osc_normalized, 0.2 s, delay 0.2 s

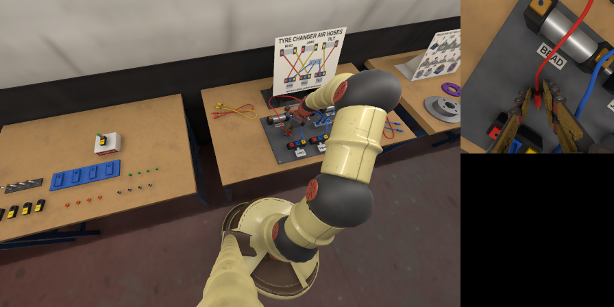R 631 -59 30, 5 8 -100, 90 -44 1, 25. Base. Camera 38 201 865, 41 8 -91, 18 -98 0

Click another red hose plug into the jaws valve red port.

[0.002, -0.001, -0.002, 0.000, 0.000, 0.000, 1.00, 0.000, 0.000, 0.000]
